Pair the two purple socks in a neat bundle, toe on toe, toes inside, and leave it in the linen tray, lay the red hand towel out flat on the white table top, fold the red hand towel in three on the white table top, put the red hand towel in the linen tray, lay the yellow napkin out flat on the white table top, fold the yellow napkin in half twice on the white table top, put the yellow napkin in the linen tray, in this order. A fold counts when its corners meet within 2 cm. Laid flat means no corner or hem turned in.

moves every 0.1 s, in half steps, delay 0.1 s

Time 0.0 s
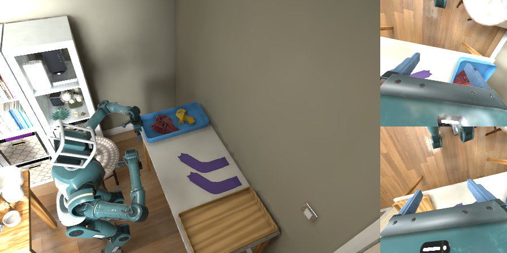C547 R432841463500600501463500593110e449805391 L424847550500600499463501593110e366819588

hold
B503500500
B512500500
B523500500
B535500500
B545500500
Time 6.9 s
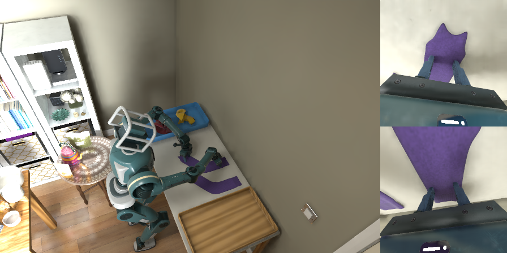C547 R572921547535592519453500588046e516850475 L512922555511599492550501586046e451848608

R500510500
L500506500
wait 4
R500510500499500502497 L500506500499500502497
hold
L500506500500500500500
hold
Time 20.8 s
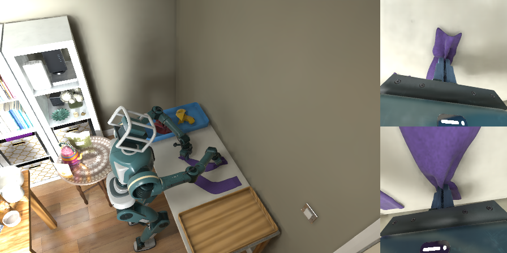C547 R571921547534592518453500588003e516850475 L512922555511599492551502586003e451848608

R501468496 L501468496
R502462494 L501464496
R502462494 L503462497
R501464496 L503464497
R503466497 L501466496
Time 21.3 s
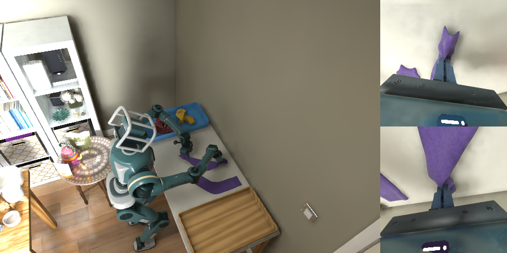C547 R572912546535592518453500588003e519845471 L513913554511599492550502586003e451845609

R501472498 L501472496
R500478497 L500478497
R500488497 L501488498
L500496500
hold
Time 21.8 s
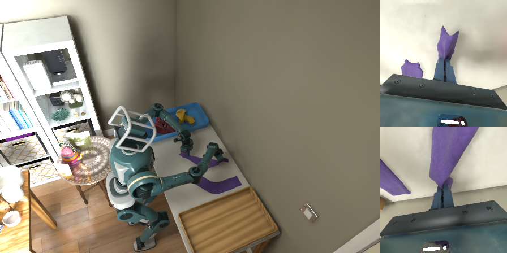C547 R572906545534592518453500588003e521841469 L513907553511599492551502586003e452842609

hold
hold
hold
hold
hold
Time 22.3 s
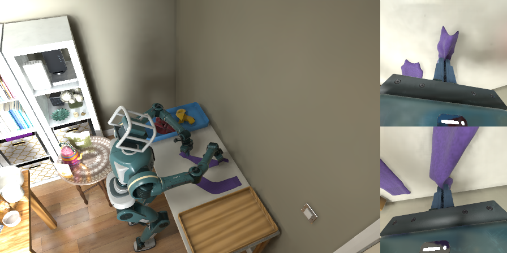C547 R572906545534592518453500588003e521841469 L513907553511599492551502586003e452842609

hold
R502494494 L502492494
R506486484 L506484484
R510476472 L510476472
R514472462 L514474462
R515474458 L516476459
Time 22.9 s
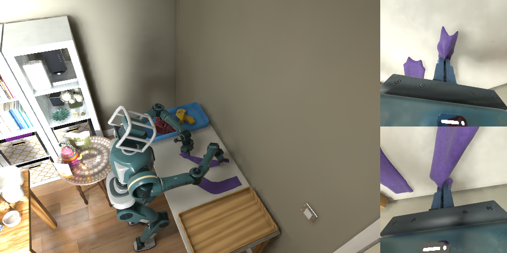C547 R573903542535592518453500588003e523839465 L514904550511599492551502586003e454841607

R517480455 L516482456
R517490452 L516490450
R517498446 L518496445
R519502437 L519500437
R521502432 L520500430
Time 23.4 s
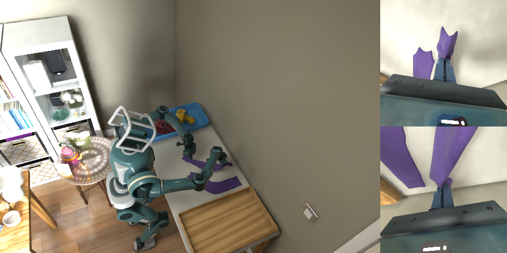C547 R577899530534592518453500588003e527837453 L518900538511599492550502586003e464840600

R521500426 L521500426
R522500424 L525500424
R522500424 L522500424
R522502427 L521502426
R520502430 L520502430
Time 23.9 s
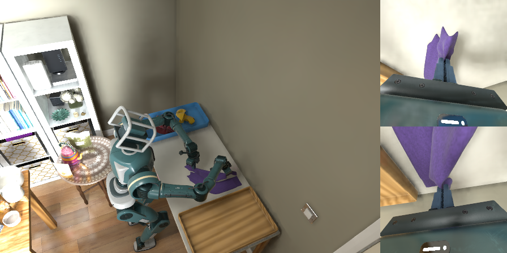C547 R583899510534592518453500588003e528836436 L524900518511599492550502586003e475841585

R518502439 L518500439
R514502452 L514500452
R513504463 L511502462
R510506472 L508506472
R508510478 L507510480
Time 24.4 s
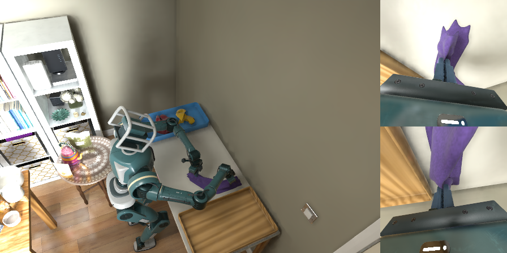C547 R587899496534592518453500588003e527836425 L528901503511599492550502586003e482841571

R506516484 L504516485
R503520487 L503520487
R503522490 L503520490
R504520495 L503518497
R503518505 L502516507
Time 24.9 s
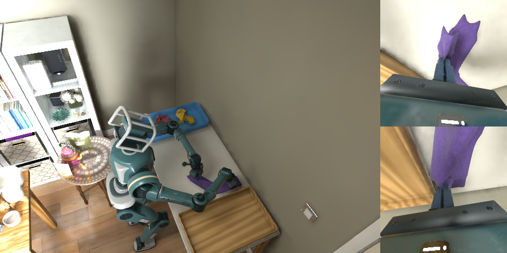C547 R589904491534592518453500588003e526838422 L530905499511599492550502586003e483843567

R501514517 L501516517
R502512525 L502514525
R502512528 L502512528
R503514531501500498500 L502514528
R504514527 L502516528
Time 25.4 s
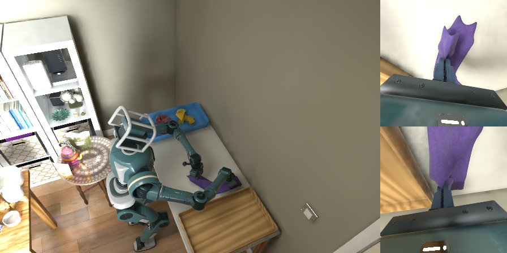C547 R589908496534592518453500588003e527840427 L530909504511599491550502586003e481845570

R503516524 L502516525
R502518523 L502516523
R500518518 L501518517
R500518516 L501520514
R501520511 L500520513
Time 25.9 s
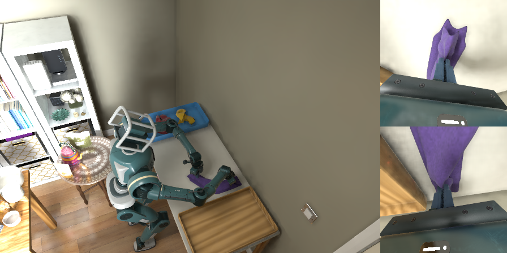C547 R590912502535592518453500588003e527843434 L531913510511599491551502586003e479847574

R501520508 L499520510
R500520503 L500520506
R500518500 L500520500
R500518500 L500518497
R500518500 L501516498
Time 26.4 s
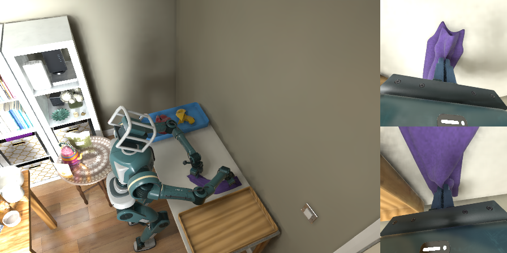C547 R590917504535592518453500588003e527846437 L531918512511599492550502586003e478849574

R500514500 L502512501
R500510500 L500510500
hold
hold
R500502500
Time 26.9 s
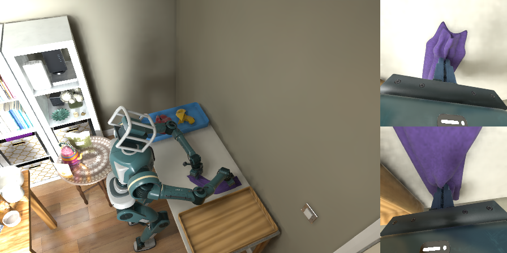C547 R590920504535592518453500588003e526847438 L531921512511599491551502586003e478851574

hold
hold
R500504500 L499504502
R500508500500500500515 L499506502500500500514
R500508500500500500504 L499506502500500500504
R500506500499500502504 L500504500500500500506
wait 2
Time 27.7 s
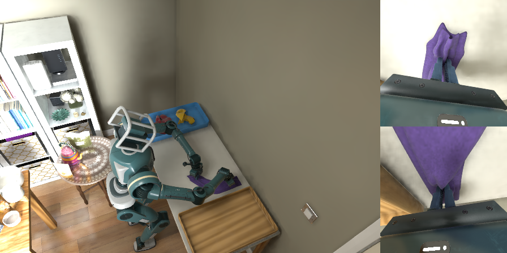C547 R590921504535592518453500588009e526848438 L531922512511599491551502586009e478851574

L500504500
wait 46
R500506500500500500512 L500504500500500500512
hold
hold
hold
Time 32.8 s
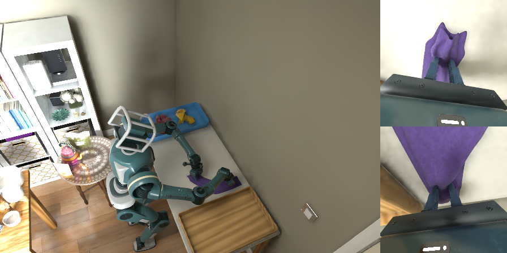C547 R590921504535592518453500588024e526848438 L531922512512599492551501586025e478851574

R498506499500500500513 L500504500500500500512
hold
hold
hold
R501506498499500502509 L500504500502500501510
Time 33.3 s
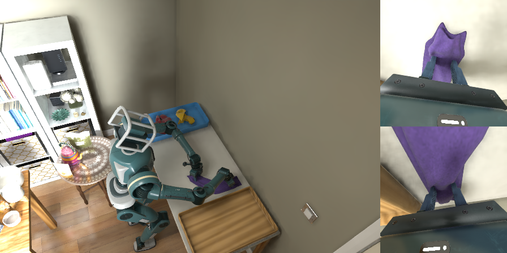C547 R590921504535592519453500588037e526847438 L531922512512599492550501586037e478851574

hold
R500506500 L500504497499500502500
hold
R500506500500500500504 L500504500500500500504
hold
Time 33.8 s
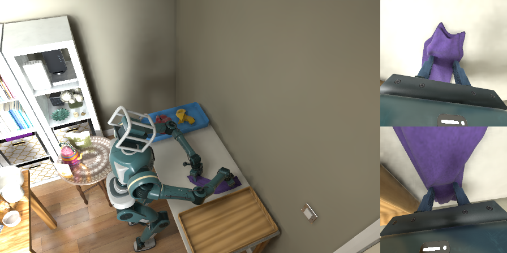C547 R590921504535592518453500588049e526848438 L531922512511599492550502586050e478851574

hold
R500504500 L500502500
R500502500 L500498500
R500494500 L500492500
R500484500 L500482500
R500470500 L501470498
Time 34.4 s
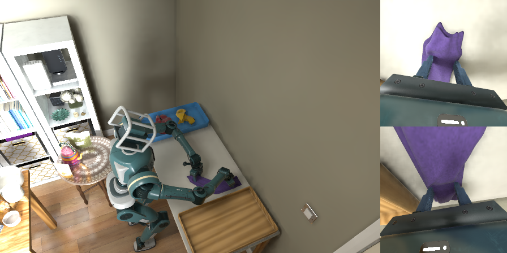C547 R590920504535592518453500588050e526847438 L531921512511599492550501586051e478851574

R500460500 L501462498
R499458502 L501460498
R502460501 L500460500
R500470500 L500468500
R500480500 L500480500
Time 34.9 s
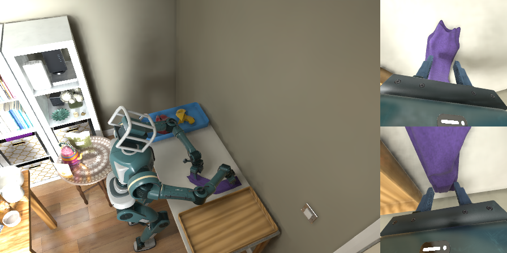C547 R590910504535592518453500588050e527842435 L531911512511599492550501586051e479846575

R500490500 L500490500
hold
hold
hold
L500502500500496500500
R497502500499500502500 L497502500500494500503
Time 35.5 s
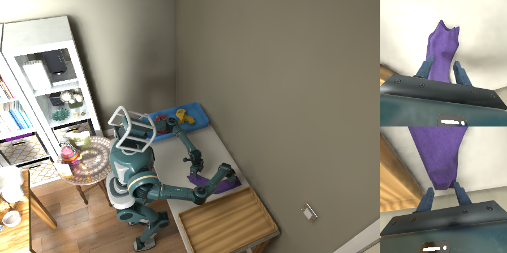C547 R590908504535592518453500588050e527841435 L531909512511599492550501586051e479844576

R496502499500502503500 L496502502499490502500
R494502498499502504503 L493502505500484503497
R493504499497502503500 L490502505500478503500
R492506501497502503495 L490504505500474503495
R490506499498502506500 L489506507497470503500
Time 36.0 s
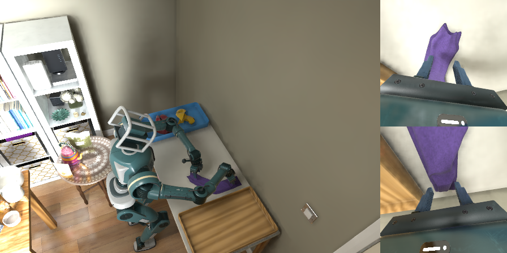C547 R589908504533593517454500589053e527841435 L529910513511599493537502593048e479845576

R490506497498504506492 L489506507497468503500
R490506497498504506500 L489506507500466503500
R488506495498504506500 L489506507500464503500
R487508497498504506500 L486508507497464503500
R487508497496504507497 L486508507497464503503
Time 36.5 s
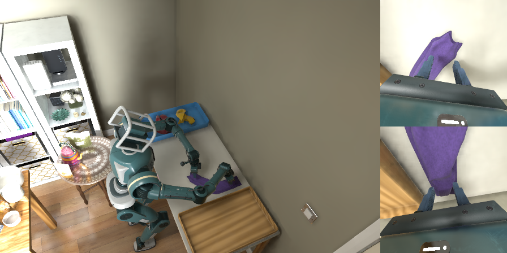C547 R586910503528595514457499591045e527841436 L527911515510599495507504600048e478846577

R486508498496504507500 L488508505497464503500
R488508498498504506500 L489506507497464503500
R488510498498504506500 L492506506497466503495
R490508497498502506497 L492506504497470503500
R491508498498502506507 L492506504496470502500
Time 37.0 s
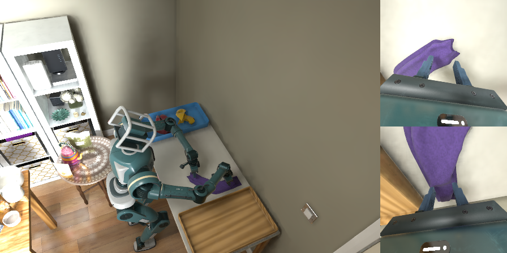C547 R583912502523597510461500592039e527842437 L524913516509600496474506596046e477848579

R491508498 L492506504496470502500
R492508501497502503500 L493506505496468502500
R494508498497502503500 L493506505497466503500
R496506499499502504500 L492506504496466502500
R497506500 L492508504496466502500
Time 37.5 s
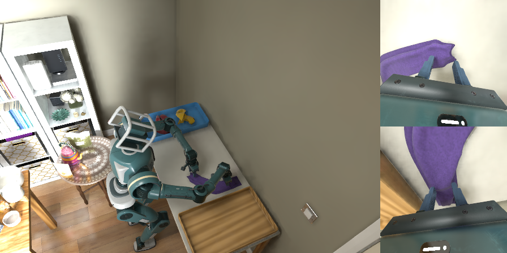C547 R581914502520598508462500593039e527843438 L521915517508600495447508585046e475851581

R499508502 L492508504496466502500
R500510500 L495508503497468500500
R501510498 L495506503497470500500
R501510498 L495508503497472500500
R500512500 L496508502496476499500
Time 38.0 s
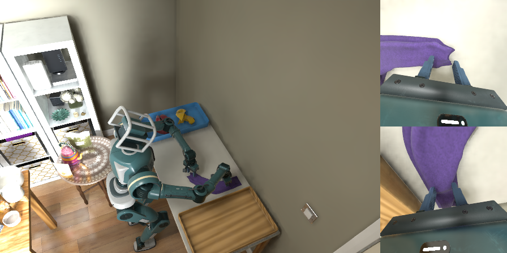C547 R580916502519598508463499593039e527844439 L520917518509599494425510565046e473853582

R500512500 L497508500496480499500
R500510500 L497508500497486500500
R500510500 L499510502499492502500
R499510502 L499512502500496500500
R499510502 L500514500
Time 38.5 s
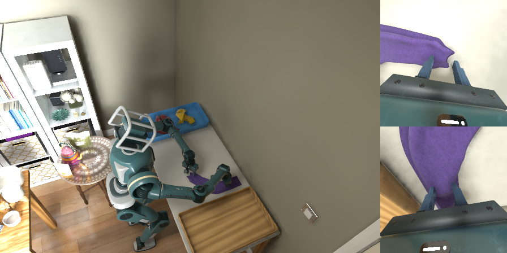C547 R580919502519598508463500593039e527845439 L519919519510599493416512554046e472856583

R500508500 L500514500
R500506500 L500514500
R500506500 L498512499
L498510499
R500504500500500500497 L500506500
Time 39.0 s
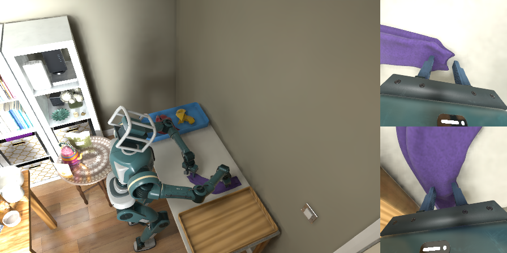C547 R580921502519598508463499593039e527846440 L519922519510599493416512553046e471857583

R500504500500500500509
R500504500500500500514
hold
R500504500500500500494
hold
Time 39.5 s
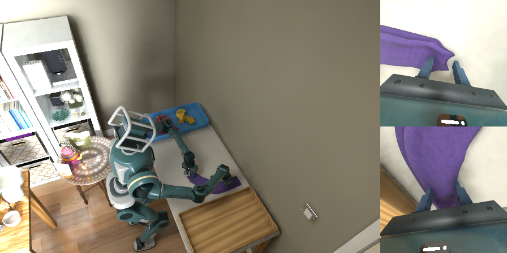C547 R580921502519598508462499593052e526846440 L519922519510599493416512553046e471857583

hold
hold
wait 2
L500504500500500500503
hold
L503504500500500500492
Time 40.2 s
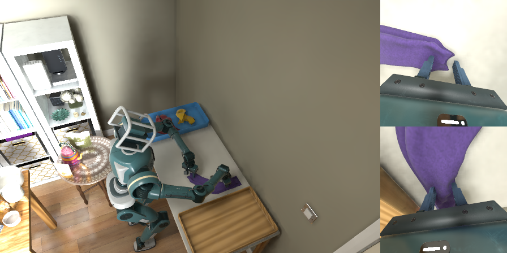C547 R580921502520598508462500593039e526846440 L519922518510599493416512553049e471857583

hold
L505504497500500500485
L507502495
L507502495500500500492
L508502496
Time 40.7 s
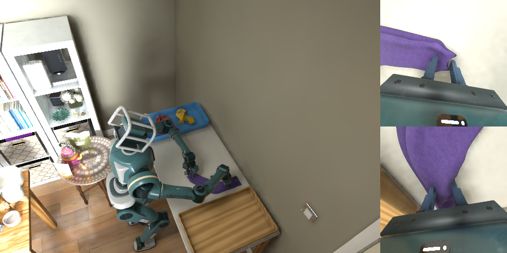C547 R580921502519598508462500593039e526846440 L520923518510599494416512553027e472857582

L505502497500500500491
L507502495
L505504497500500500494
L507502498
R501506498 L507504498500500500495
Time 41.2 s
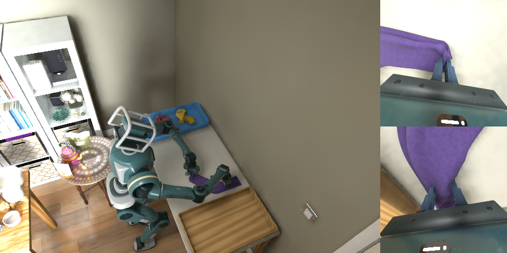C547 R580921502519598508462500593038e526846440 L521922517510599493416512553008e473857580

L505504497
L505504497
hold
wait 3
L501504498
hold
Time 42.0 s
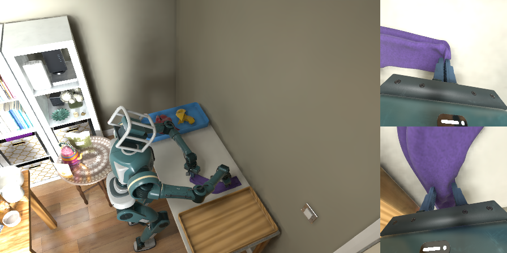C547 R580921502519598508463499593038e526846440 L523922516510599493416512553003e473857579

hold
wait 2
R498506499 L500500500
R496506499 L499494502
R496506499 L496488502
R492506501 L493486502
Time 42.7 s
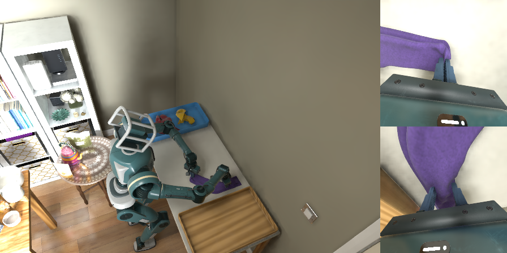C547 R580921502520598508463499593038e527846440 L522922516510599493416512553003e473857579

R484506500 L486486501
R474504499 L479488500
R469506500 L472492500
R466506500 L467494501
R469506500 L470496501
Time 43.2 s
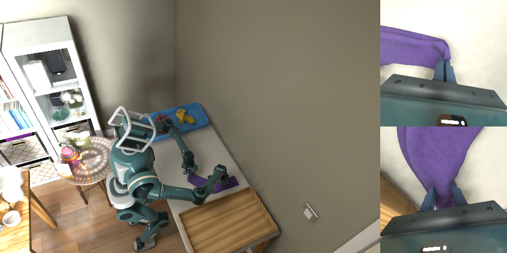C547 R575921502520598509463499593038e527846437 L517919516511599493416513553003e472856582

R476506498 L479498500
R486506498 L490500499500500503500
L497500500
hold
hold
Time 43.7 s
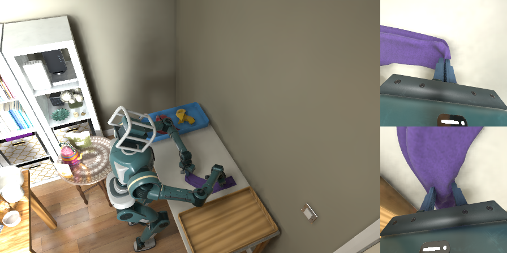C547 R571921502520598509463500593038e527845434 L513918516510599493416512553003e471856584

R490506499 L492500501
R477506499e501494496 L480500499
R462506499 L463500500e486510514
R450506500 L450500500
R440506499 L443500502
R436506498 L442500501
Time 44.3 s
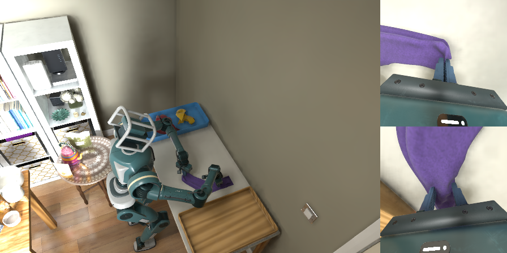C547 R564921503520598509463500593038e527844432 L506918516510599493416512553003e468857587

R439504498 L442500501
R443504499 L445500500
R456504499 L457500501
R470504498 L473498501
R486496498499504502500 L490494499
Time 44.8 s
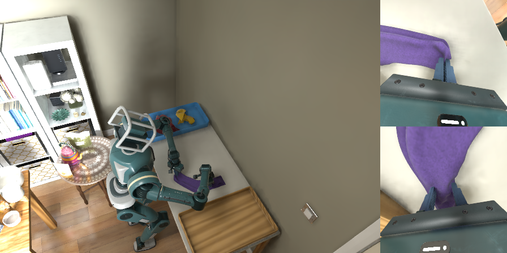C547 R550921503520598509463500593038e526844427 L492918517510599493416512553003e464859591

R498486499499506502500 L504488495
R507474501500508500500 L514482493500498500500
R511464499500512500500 L518476491
R514462496500516500500 L521472491500498500500
R517466496500518500500 L522472490500496500500
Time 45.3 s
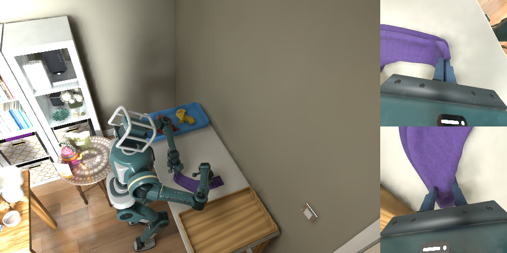C547 R550916503520598507468500595038e527842427 L493914516510599493416512552003e466857590

R521474494500520503500 L523476488
R525478492500522503505 L526478485502496501500
R533482489499526504500 L527478484503494503500
R539484485498528506500 L527480481502492504500
R545484483499532507500 L530484480502492504500
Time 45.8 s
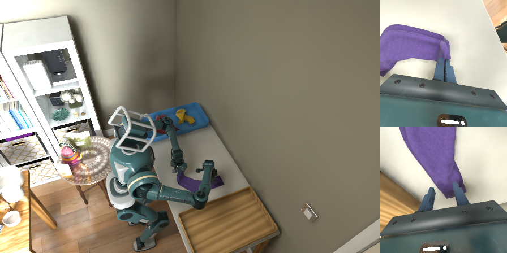C547 R556909501519598503488500599043e527839428 L499907512509599495414510549003e471854585

R547484482501534508500 L531490482503492505500
R548486480501536508500 L530496483503492505500
R548488480501538508500 L530500483504492508500
R544490482502538510505 L531502485505492510500
R541492482504538508500 L534502484505490510500
